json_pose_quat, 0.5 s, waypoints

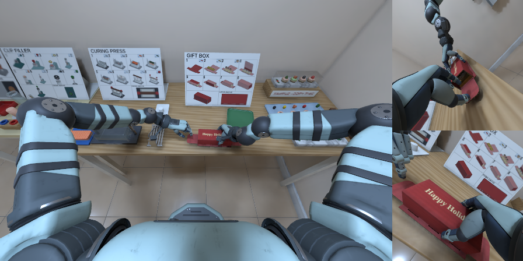R 484 -116 46, 1 31 -95, 100 -2 0, 59, tips 12 4 105, 17 78 107, 3 75 105, -11 75 103. L 487 45 60, -1 -37 -93, 2 93 -37, 17, tips 13 -19 105, 13 -60 106, 5 -36 62, -9 -33 55. Base. Head 0 54. Camera 128 0 606, 58 0 -82, 0 -100 0
{"right": {"position": [0.484, -0.116, 0.046], "rotation": [0.111, -0.706, -0.690, -0.113], "gripper": 0.059, "thumb": [0.012, 0.004, 0.105], "index": [0.017, 0.078, 0.107], "middle": [0.003, 0.075, 0.105], "ring": [-0.011, 0.075, 0.103]}, "left": {"position": [0.487, 0.045, 0.060], "rotation": [0.004, -0.011, -0.982, 0.190], "gripper": 0.017, "thumb": [0.013, -0.019, 0.105], "index": [0.013, -0.060, 0.106], "middle": [0.005, -0.036, 0.062], "ring": [-0.009, -0.033, 0.055]}, "base": [0.000, 0.000, 0.000], "head": [0.000, 0.949]}

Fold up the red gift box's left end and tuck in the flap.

{"right": {"position": [0.484, -0.116, 0.047], "gripper": 0.045, "thumb": [0.015, 0.049, 0.092], "index": [0.017, 0.060, 0.108], "middle": [0.004, 0.060, 0.103], "ring": [-0.011, 0.070, 0.103]}, "left": {"position": [0.489, 0.044, 0.049], "rotation": [0.006, -0.020, -0.982, 0.190], "thumb": [0.012, -0.019, 0.105], "index": [0.012, -0.060, 0.106], "ring": [-0.009, -0.033, 0.056]}}
